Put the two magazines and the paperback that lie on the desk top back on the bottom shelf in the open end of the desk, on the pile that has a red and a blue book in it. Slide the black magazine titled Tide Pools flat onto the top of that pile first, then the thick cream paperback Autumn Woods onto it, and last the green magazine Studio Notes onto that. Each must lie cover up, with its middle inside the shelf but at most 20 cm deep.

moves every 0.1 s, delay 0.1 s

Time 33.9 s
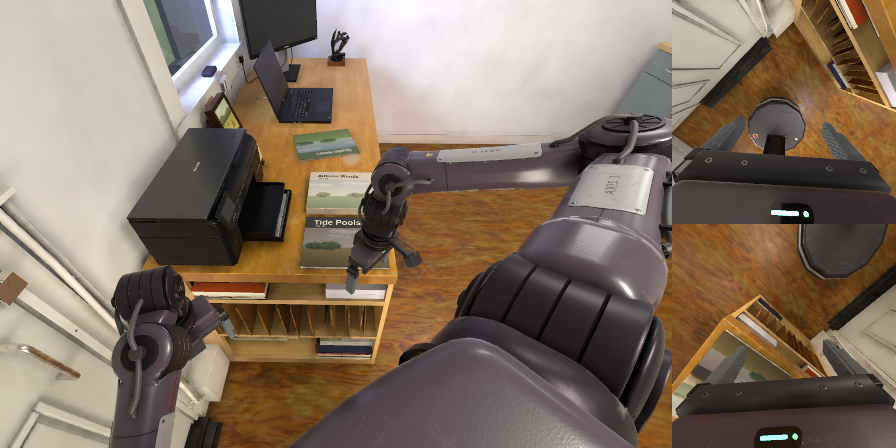C546 R515651356488599505435496424110e586553326 L435647305500600500573500569110e445623221 E456546

R477489531508490510500
R476487536510489511500
R476484541512489512500
R477481544513488512500e499519498
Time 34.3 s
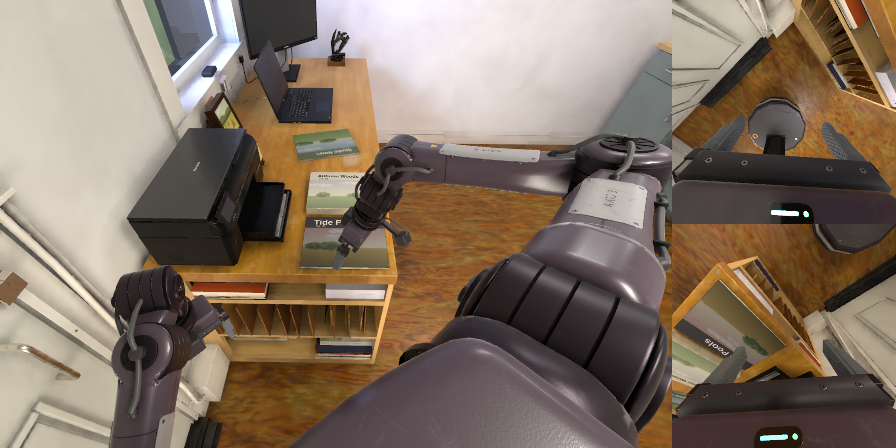C546 R504646373470594515449498414110e587561325 L435647305500600500573500569110e445623221 E456546

R477478547516488512500e497524498
R479476550518488511500e495526498
R483473551520489510500e494524498
R487472552522489509500e492524499
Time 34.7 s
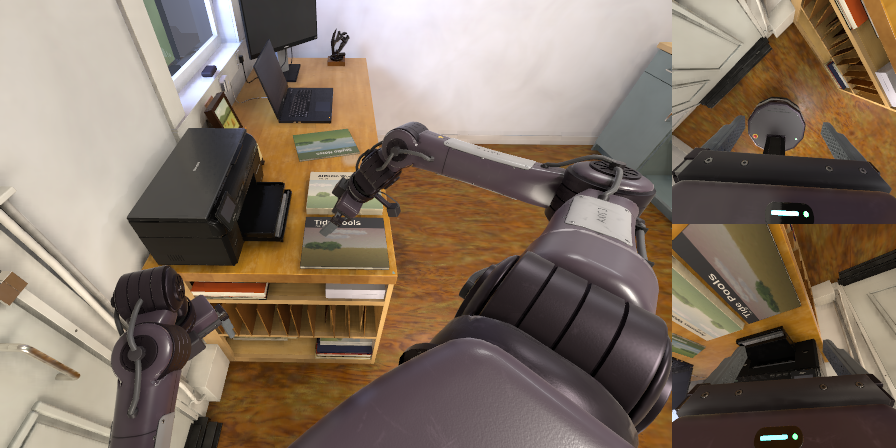C546 R495636395451582531465514407110e585572324 L435647305500600500573500569110e445623221 E456546

R492472553523490507500e490525499
R496472553524492506500e488524500
R500473551525494504500e486524500
R505476549525495502500e484524500
